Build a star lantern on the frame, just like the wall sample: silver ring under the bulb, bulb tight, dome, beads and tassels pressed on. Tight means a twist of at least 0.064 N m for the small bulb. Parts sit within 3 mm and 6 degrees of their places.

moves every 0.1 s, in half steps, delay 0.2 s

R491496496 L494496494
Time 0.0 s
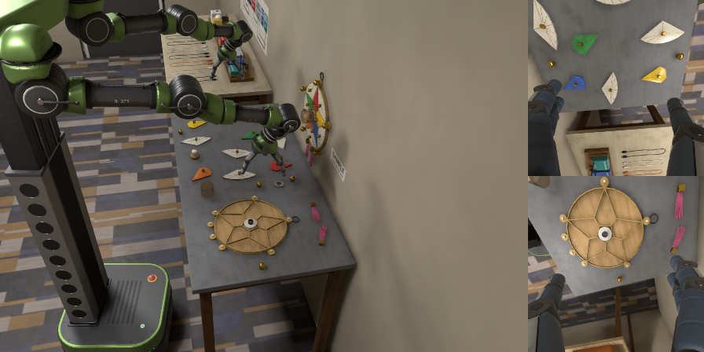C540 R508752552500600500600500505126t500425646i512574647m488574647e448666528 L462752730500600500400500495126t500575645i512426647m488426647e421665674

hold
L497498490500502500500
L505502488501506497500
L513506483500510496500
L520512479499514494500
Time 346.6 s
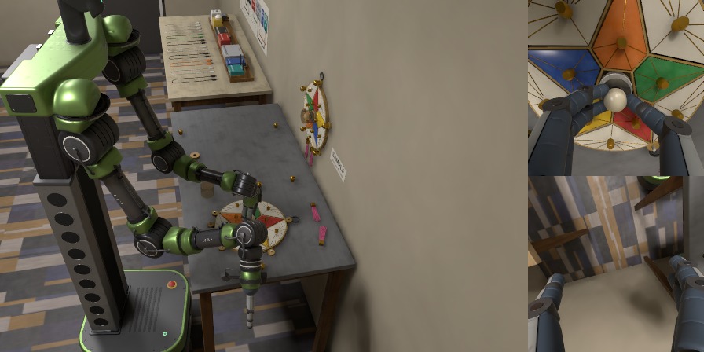C540 R501787439499600500495500600126t500425646i512574647m488574647e423764480 L498816557499600501551500586020t500520646i512483647m488483647e414764582

L498500501500578500500
L498498501500578500500
L497498502499576498500
L497500502499576498500
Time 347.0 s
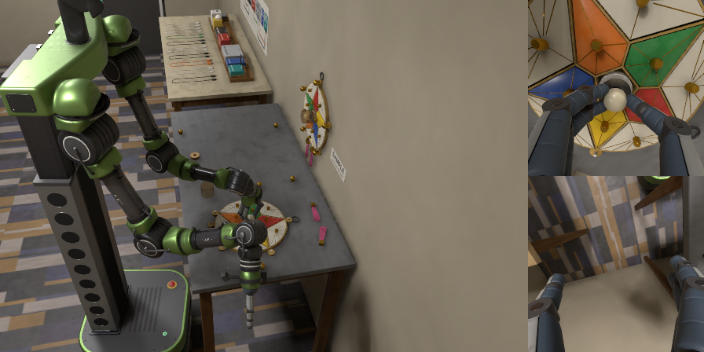C540 R500787439499600500495500600126t500425646i512574647m488574647e423764480 L498816557499600501581500558020t500520646i512483647m488483647e408767586

L498500501499562498500
L498498501499538498500
hold
L498498501498504501500
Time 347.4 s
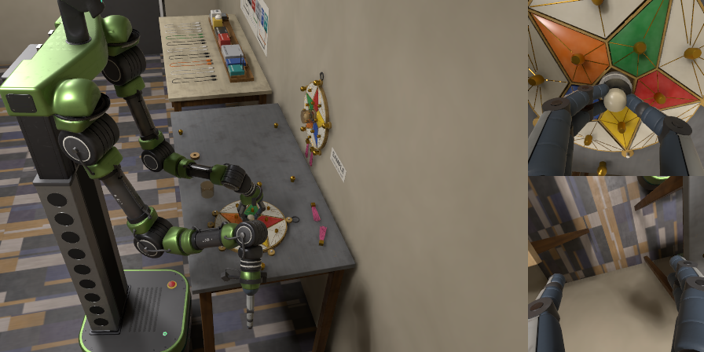C540 R500787439499600500495500600126t500425646i512574647m488574647e423764480 L498816557500600501597500524019t500519646i512483647m488483647e403768590

hold
hold
hold
Lt500496499i500502499m500502499
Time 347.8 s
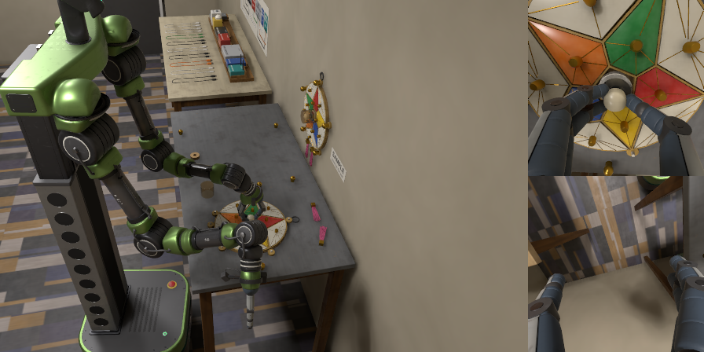C540 R501787439499600500495500600126t500425646i512574647m488574647e423764480 L498816557500600501598500522021t500520646i512482647m488482647e403768590

Lt500500499i500501500m500501500
Lt500502500i500498500m500499500
Lt500503500i500497500m500497500
Lt500504500i500496500m500496500
hold
Lt500502500m500497500
hold
Li500499500
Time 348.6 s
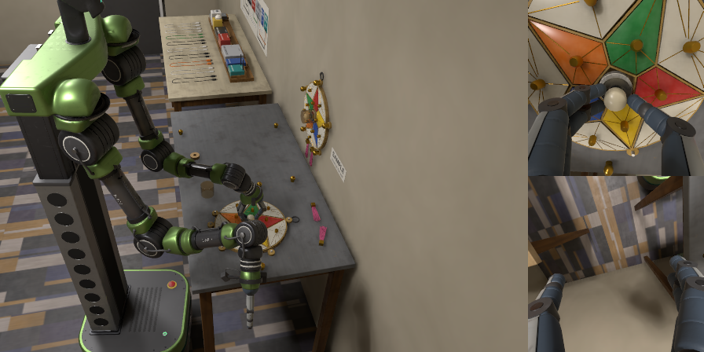C540 R500787439499600500495500600126t500425646i512574647m488574647e423764480 L498816557500600501598500522029t500524646i512478647m488478647e403768590

Lt500499500
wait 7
L498500501500486500500
L498500501500462500500
L498498501500440500500
L498498501500426500500
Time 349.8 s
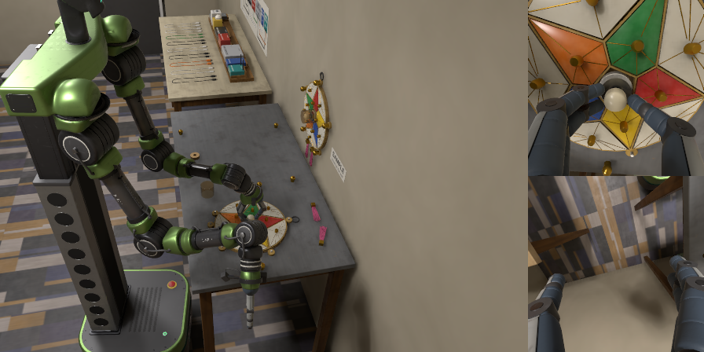C540 R500787439499600500495500600126t500425646i512574647m488574647e423764480 L498816557499600501594501534029t500523646i512478647m488478647e404768589

L498498501502422499500
L498498501502422499500
L498496501502424499500
L498498501500424500500
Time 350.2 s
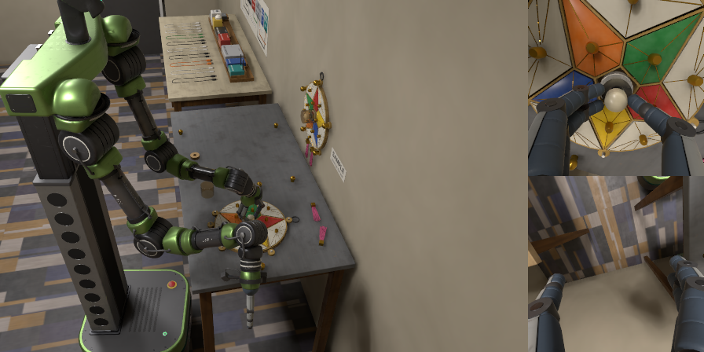C540 R501787439499600500495500600126t500425646i512574647m488574647e423764480 L498816557499600501573500568029t500523646i512478647m488478647e409766585

L498498501500422500500
L498498501500436500500
L498498501500462500500
hold
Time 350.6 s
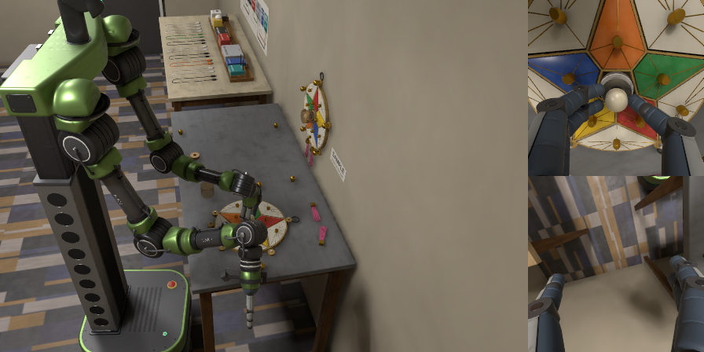C540 R501787439499600500495500600126t500425646i512574647m488574647e423764480 L498816557500600500536500593029t500523646i512478647m488478647e416763582

L498498501500496500500
hold
hold
hold
